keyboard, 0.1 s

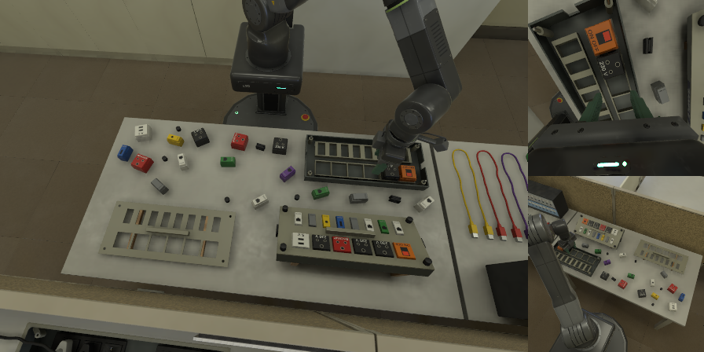R 312 639 335, 0 100 -1, -31 -1 -95, 51. Base. Camera 1430, -2 91 42, 100 2 0

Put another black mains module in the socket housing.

> a28 w7 e7
